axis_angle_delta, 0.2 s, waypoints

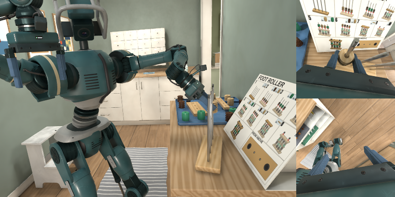R 259 -326 345, 0 0 -100, 0 -100 0, 110. L 564 173 167, 71 18 -68, 25 -97 0, 40. Base. Camera 807 -593 408, -57 78 -25, 81 58 -7

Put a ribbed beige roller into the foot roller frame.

right position: 0.0 0.0 0.0
left position: 0.0 0.0 -0.5; gripper: 3.1
base: 0.0 0.0 0.0
